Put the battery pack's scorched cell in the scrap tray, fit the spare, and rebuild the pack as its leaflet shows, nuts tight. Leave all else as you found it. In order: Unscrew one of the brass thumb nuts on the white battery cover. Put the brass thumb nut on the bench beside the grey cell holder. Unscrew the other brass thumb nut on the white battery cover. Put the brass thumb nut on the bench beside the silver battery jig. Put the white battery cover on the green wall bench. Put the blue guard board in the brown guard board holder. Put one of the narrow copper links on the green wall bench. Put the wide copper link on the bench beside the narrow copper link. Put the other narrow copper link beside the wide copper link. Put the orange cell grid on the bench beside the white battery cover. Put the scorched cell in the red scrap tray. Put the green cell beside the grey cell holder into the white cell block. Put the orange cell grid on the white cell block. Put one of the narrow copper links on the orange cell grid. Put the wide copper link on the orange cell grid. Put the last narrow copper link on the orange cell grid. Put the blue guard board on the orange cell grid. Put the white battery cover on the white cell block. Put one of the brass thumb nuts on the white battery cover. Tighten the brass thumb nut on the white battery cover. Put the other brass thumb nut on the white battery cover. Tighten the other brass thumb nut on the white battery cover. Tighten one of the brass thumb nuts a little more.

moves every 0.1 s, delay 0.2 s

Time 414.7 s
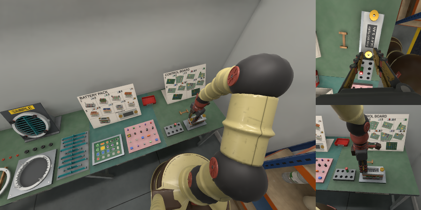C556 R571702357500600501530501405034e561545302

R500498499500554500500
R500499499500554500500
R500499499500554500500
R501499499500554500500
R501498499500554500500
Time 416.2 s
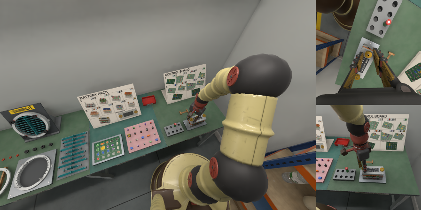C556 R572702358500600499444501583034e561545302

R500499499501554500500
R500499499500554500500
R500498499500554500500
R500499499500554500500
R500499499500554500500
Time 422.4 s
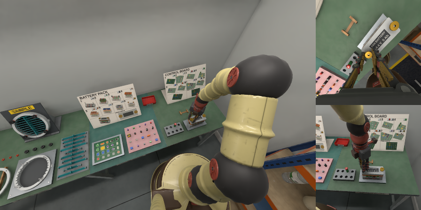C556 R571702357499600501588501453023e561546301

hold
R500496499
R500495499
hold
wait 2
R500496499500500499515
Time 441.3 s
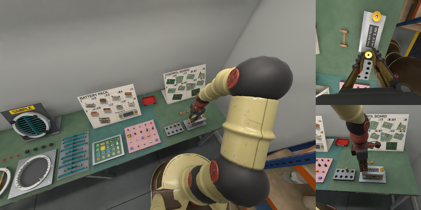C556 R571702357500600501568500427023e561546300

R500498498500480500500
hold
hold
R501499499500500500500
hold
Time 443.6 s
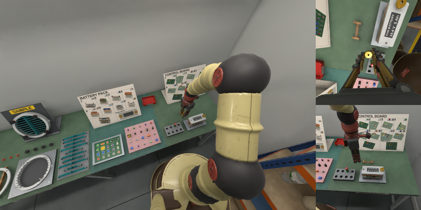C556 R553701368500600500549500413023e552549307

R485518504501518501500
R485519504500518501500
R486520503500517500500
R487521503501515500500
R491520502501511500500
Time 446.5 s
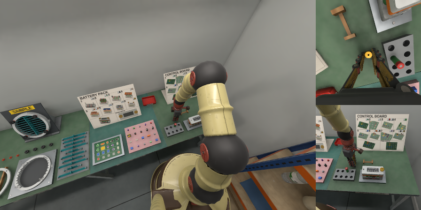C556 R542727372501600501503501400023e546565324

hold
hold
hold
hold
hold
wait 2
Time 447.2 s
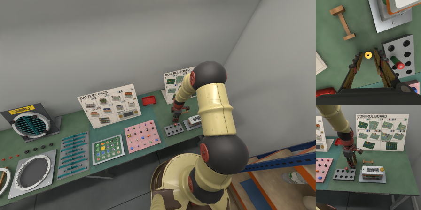C556 R542728372501600501503501400038e546565324

hold
R501489500500505500500
R500480500500509500500
R501476500500512500500
R502480499500512500500
R505483500500515500500
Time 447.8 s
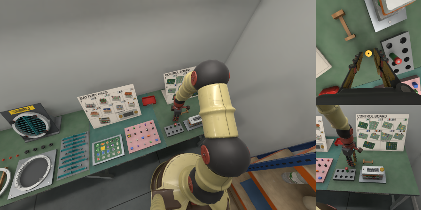C556 R541722372501600501493501400038e546561321

R506485499500517500500
R508487499500519500500
R509488498500519500500
R509489498500519500500
R509488498500519500500
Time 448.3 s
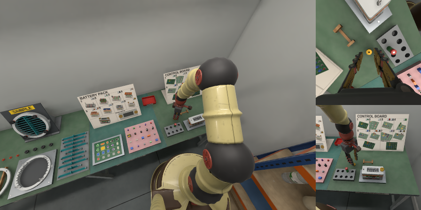C556 R544715372501600501464501407038e548557317

R509489499500520500500
R509489499500520500500
R509489499500520500500
R509488498500519500500
R509488498500519500500
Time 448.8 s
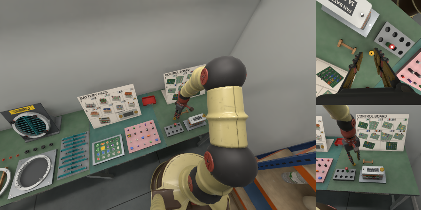C556 R548710372501600500434501425038e551554313

R509489499500519500500
R509489499500520500500
R508489498500520500500
R508489498500520500500
R508489499500519500500
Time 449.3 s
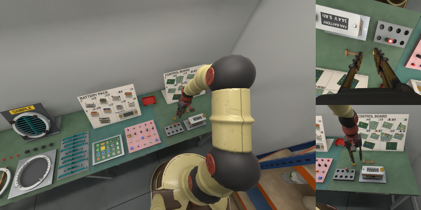C556 R553705372501600500412501452038e553551310

R509489499500519500500
R509489499500520500500
R509489498500520500500
R509490498500519500500
R509493498500519500500
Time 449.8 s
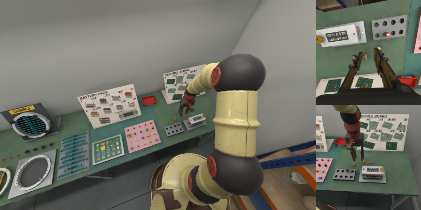C556 R557700372501600500401501485038e554548307

R509496498499520500500
R510497498499520500500
R510498498500520500500
R510498498501520500500
R509499497500520500500
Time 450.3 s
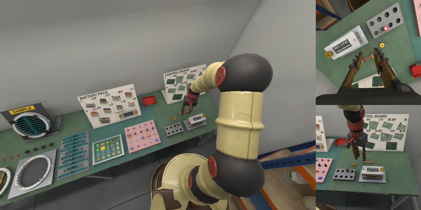C556 R562698372501600499402501520038e556548305

R510498498500520500500
R510498498500519500500
R509498498500519500500
R509498498500520500500
R509498498500520500500
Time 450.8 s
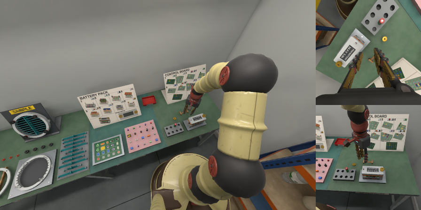C556 R566698371500600499415501552038e559547305

R510497498500520500500
R510497498500520499500
R509498499500520499500
R509498499500519500500
R509498499500519500500
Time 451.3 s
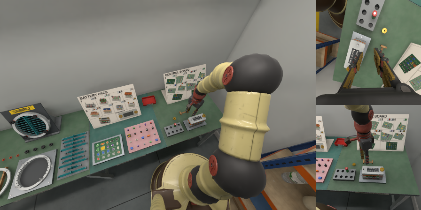C556 R571698371500600499438501579038e560547305

R509498498500520500500
R509498497500520500500
R510498497500520500500
R510498498500520500500
R509498498500520500500
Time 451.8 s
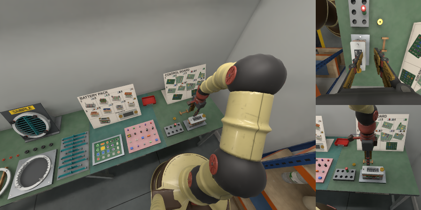C556 R576698370499600499469501595038e563547304

R509498498500520499500
R510498497500519499500
R509498497500518500500
R506499498500512500500
R502499499
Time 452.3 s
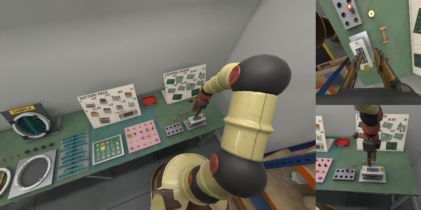C556 R581697369499600499503501600038e565547304

hold
hold
hold
hold
hold
R499498499
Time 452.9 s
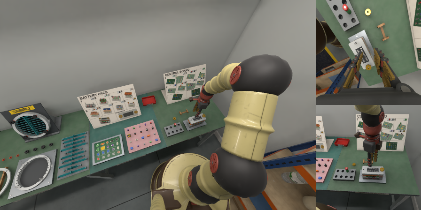C556 R582698369500600499507501600038e565547304

hold
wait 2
R504498498501508500500
R507498498501516500500
R509498498500520500500
R509498498500520500500
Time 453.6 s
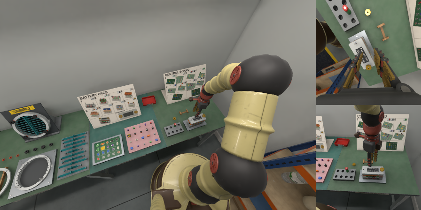C556 R582697369500600499514501599038e565547304

R509498498500520500500
R509498498500520500500
R509498498500520500500
R509498498500520500500
R509498499500520500500
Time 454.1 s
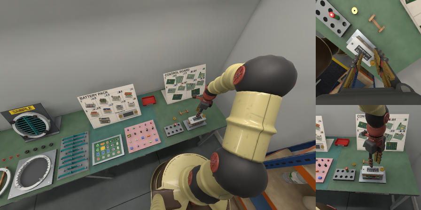C556 R587697368499600499548501588038e567547304

R510498499500520499500
R510498499500520499500
R509497498500519500500
R508497498500519500500
R508498498500520500500
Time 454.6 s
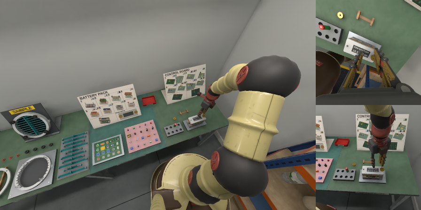C556 R592697367499600500575501566038e570548304

R508499498500520500500
R508498498500520500500
R508498498500520499500
R508498498500519499500
R508499497500518499500
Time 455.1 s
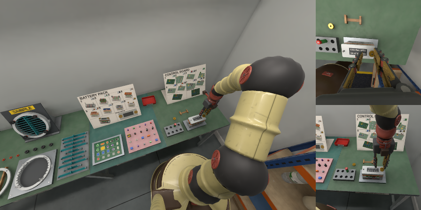C556 R596697367498600500593502536038e571548303

R507500498501516500500
R505503498501511500500
R502507499500506500500
R500510499
R499510499500501500500
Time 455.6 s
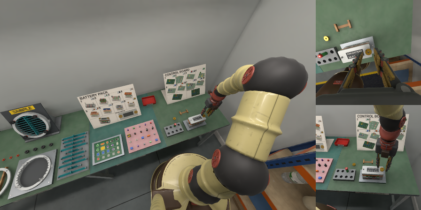C556 R599698366499600501599501510038e573549304

R499509499
R499508498
R499506498
R499503498
hold
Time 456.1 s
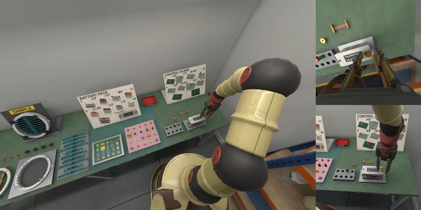C556 R599703366499600500600501508038e574552307

R499499499
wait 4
R499498500500500500477
hold
hold
hold
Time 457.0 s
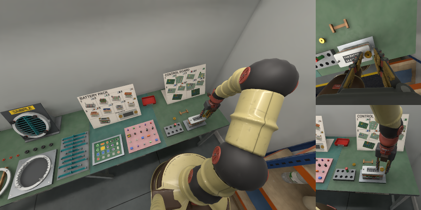C556 R599704366499600500600501509038e574552308

hold
hold
hold
hold
hold
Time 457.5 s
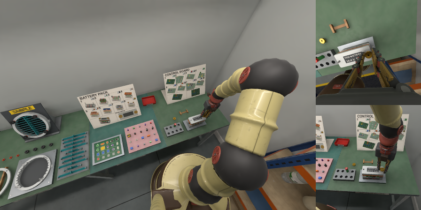C556 R599704366499600500600501509024e575552307

hold
hold
R500499499500500499490
hold
hold
hold
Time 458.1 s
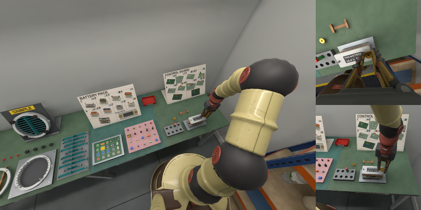C556 R599704366499600500600501509023e575552308

hold
hold
hold
R500499499500489500500
R500499499500476500500
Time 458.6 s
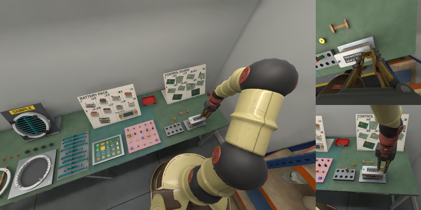C556 R599704366499600500600501509023e575552308

R500499499500463500500
R500499499500454500500
R500499499500449500500
R500499499500447500500
R500499499501447500500
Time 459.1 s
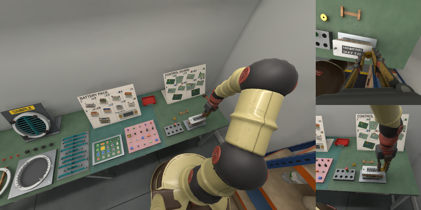C556 R599704367499600499574501567023e575552308

R501499499500448500500
R500499499500448500500
R500498499500448500500
R500498499500448500500
R500498499500448500500
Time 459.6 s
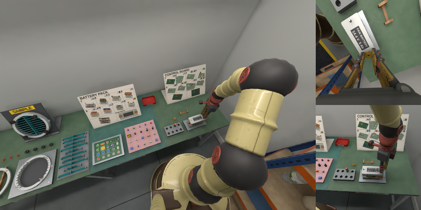C556 R599704367500600499492501600023e575552308

R500498499500448500500
R500498499500448500500
R500499499500448500500
R500499499500448500500
R499499499500447500500
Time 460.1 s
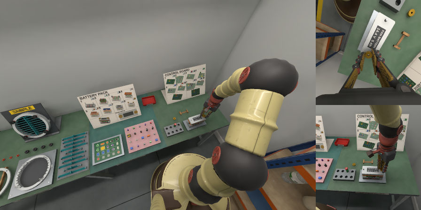C556 R599704368501600499416501554023e574552307

R499498499500447500500
R499499499500448500500
R499499499500448500500
R499499499500448500500
R499499499500448500500
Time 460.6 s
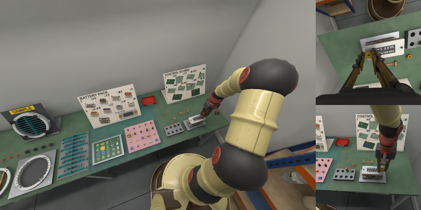C556 R598704368501600500406501466023e574552307

R499499499500448500500
R499499499500448500500
R499499498500448500500
R499499498500448500500
R499499498500448500500
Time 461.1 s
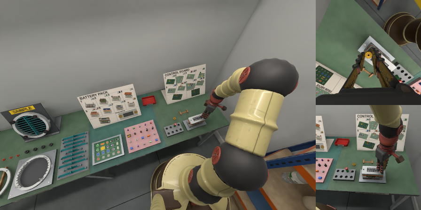C556 R598704367501600501469501405023e574552307

R499499498500448500500
R499499498500447500500
R499499498500449500500
R499499498500457500500
R500499498500467500500
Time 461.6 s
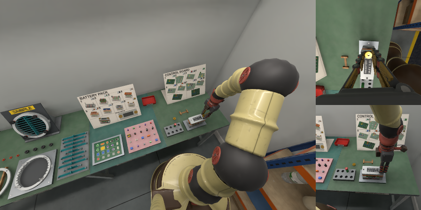C556 R598704366500600501557501418023e574552307

R500499498500481500500
R500499498500492500500
hold
hold
R500499498500500500514
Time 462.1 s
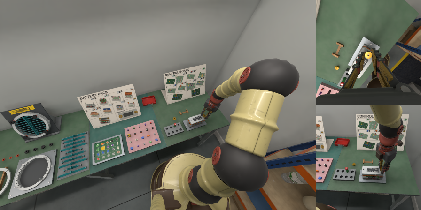C556 R598704366499600501580501440023e575552307

R500499498500500500511
hold
hold
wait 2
R499498500500502499500
R499498500500512499500
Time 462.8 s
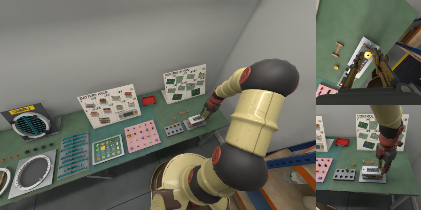C556 R598704366499600501580501440034e574552307

R499498499500524500500
R499498499500538500500
R499498499500548500500
R499498500500553500500
R499498499500554500500
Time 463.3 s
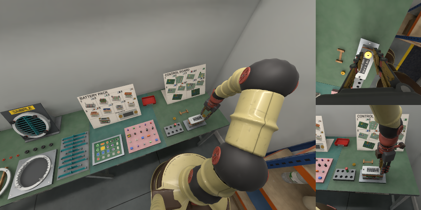C556 R598704366500600501550501414034e574552307

R500498499500554500500
R499499499500554500500
R499499499500554500500
R499499499500554500500
R500498499500554500500
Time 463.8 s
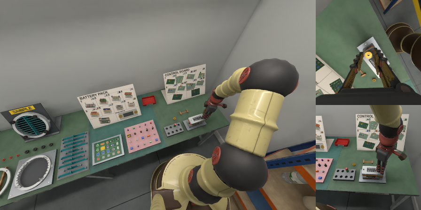C556 R598704367501600500459501409034e574552307

R500498499500554500500
R499498499500554500500
R499498499500554500500
R500498499500554500500
R500498499500554500500
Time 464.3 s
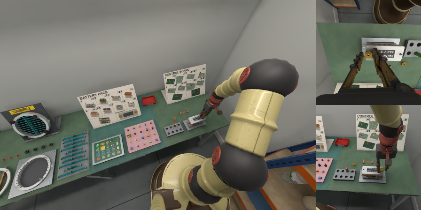C556 R598704368501600500402501480034e574552307

R499498499500554500500
R499498498500554500500
R499498499500554500500
R500499499500554500500
R500499499500554500500
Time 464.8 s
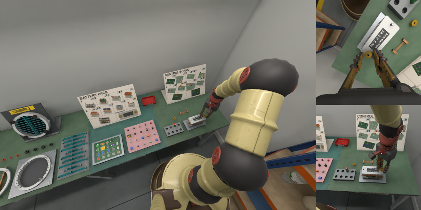C556 R599704368500600499427501568034e574552307

R499499499500554500500
R499499499500554500500
R499499499500554500500
R499499498500554500500
R499498498500554500500
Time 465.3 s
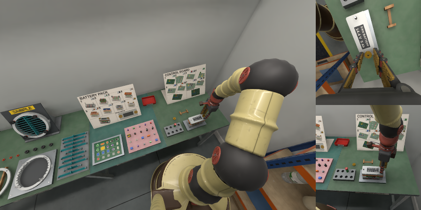C556 R600704367499600499513501599034e574552307

R499498498500554500500
R499498499500554499500
R499499499500554499500
R499498500500553500500
R500498499501545500500
